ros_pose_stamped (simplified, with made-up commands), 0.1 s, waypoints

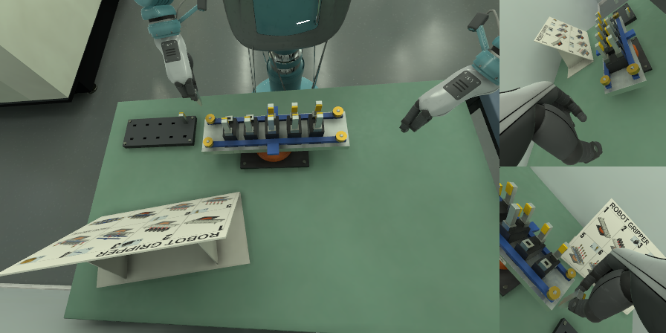R 462 -239 194, 0 -1 -100, 99 13 0, 2, tips 15 34 124, 16 58 126, 7 45 63. L 560 264 173, 0 0 -100, -50 86 0, 24, tips 16 -20 124, 15 -74 125, 6 -44 74. Base. Camera 850 -27 678, -36 -13 -92, -2 99 -13
right_pose: {position: {x: 0.4617, y: -0.2391, z: 0.1938}, orientation: {x: 0.658, y: 0.753, z: -0.003, w: 0.004}}
right_gripper: {position: 0.0024}
right_thumb: {thumb_x: 0.0152, thumb_y: 0.0342, thumb_z: 0.1242}
right_index: {index_x: 0.0158, index_y: 0.0580, index_z: 0.1255}
right_middle: {middle_x: 0.0067, middle_y: 0.0450, middle_z: 0.0629}
left_pose: {position: {x: 0.5604, y: 0.2639, z: 0.1726}, orientation: {x: 0.261, y: -0.965, z: 0.000, w: 0.001}}
left_gripper: {position: 0.0237}
left_thumb: {thumb_x: 0.0155, thumb_y: -0.0200, thumb_z: 0.1241}
left_index: {index_x: 0.0154, index_y: -0.0735, index_z: 0.1250}
left_middle: {middle_x: 0.0063, middle_y: -0.0438, middle_z: 0.0739}
base: {forward: 0.0000, left: 0.0000, turn_left: 0.000}

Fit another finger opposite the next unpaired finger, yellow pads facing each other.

right_pose: {position: {x: 0.4727, y: -0.2013, z: 0.2068}, orientation: {x: 0.495, y: 0.869, z: 0.001, w: -0.001}}
right_gripper: {position: 0.0000}
right_thumb: {thumb_x: 0.0162, thumb_y: 0.0447, thumb_z: 0.1212}
right_index: {index_x: 0.0176, index_y: 0.0481, index_z: 0.1225}
right_middle: {middle_x: 0.0066, middle_y: 0.0451, middle_z: 0.0629}
left_pose: {position: {x: 0.5601, y: 0.2641, z: 0.1722}, orientation: {x: 0.262, y: -0.965, z: 0.001, w: 0.002}}
left_gripper: {position: 0.0240}
left_thumb: {thumb_x: 0.0154, thumb_y: -0.0200, thumb_z: 0.1241}
left_index: {index_x: 0.0149, index_y: -0.0739, index_z: 0.1249}
left_middle: {middle_x: 0.0062, middle_y: -0.0440, middle_z: 0.0743}
base: {forward: -0.0001, left: 0.0002, turn_left: 0.001}
